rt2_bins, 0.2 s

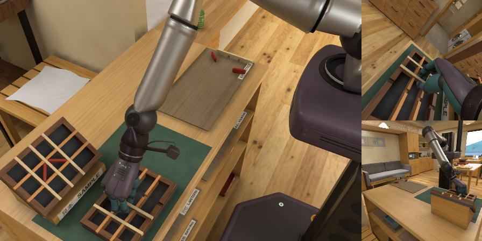R 443 366 33, 1 2 -100, -2 100 2, 5, tips 15 37 124, 24 57 125, 6 56 126, -10 42 59, -22 40 54. Base. Camera 120 689 810, 32 -61 -73, -88 -47 0

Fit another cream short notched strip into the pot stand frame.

0 128 128 126 128 128 128 255 128 128 128 128 128 128 128 128 128 128 128 128 128 128 128 128 128 128
